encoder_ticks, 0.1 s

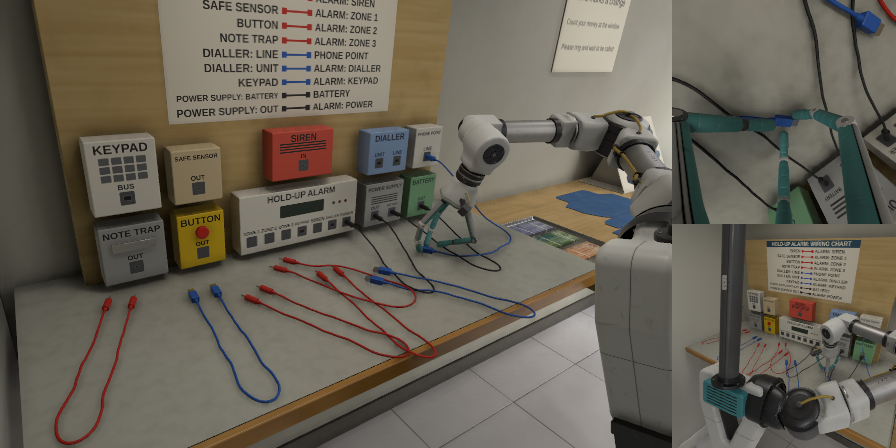R joints 129 55 -106 116 -90 74 -133, 571 -159 11, 33 8 -94, 91 23 34, 29, tips 0 -19 167, 19 10 200, -19 11 200. Torso joints 176. Base. Camera -26 717 495, 67 -63 -39, -67 -74 5
3514,2676,842,3373,1023,2894,539,29,0,-19,167,19,10,200,-19,11,200,176,0,0,2048

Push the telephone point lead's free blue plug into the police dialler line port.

3514,2676,842,3373,1023,2894,539,30,0,-19,167,20,11,200,-20,11,200,176,0,0,2048
